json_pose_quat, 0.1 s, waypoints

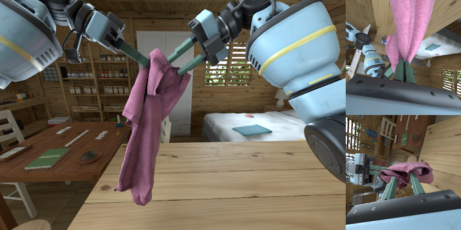R 596 -12 1345, 18 80 -57, 45 -59 -67, 36. L 591 77 1353, 20 -80 -56, 97 24 0, 4. Base. Head 0 18. Camera 218 0 1324, 95 0 -31, 0 -100 0
{"right": {"position": [0.596, -0.012, 1.345], "rotation": [0.423, -0.871, -0.167, -0.187], "gripper": 0.036}, "left": {"position": [0.591, 0.077, 1.353], "rotation": [0.371, 0.543, 0.696, -0.289], "gripper": 0.004}, "base": [0.000, 0.000, 0.000], "head": [0.001, 0.314]}

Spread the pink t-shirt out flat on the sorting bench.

{"right": {"position": [0.593, -0.021, 1.352], "rotation": [0.422, -0.872, -0.162, -0.186]}, "left": {"position": [0.591, 0.077, 1.352], "rotation": [0.373, 0.544, 0.692, -0.293], "gripper": 0.005}, "base": [0.000, -0.001, 0.000], "head": [0.001, 0.321]}
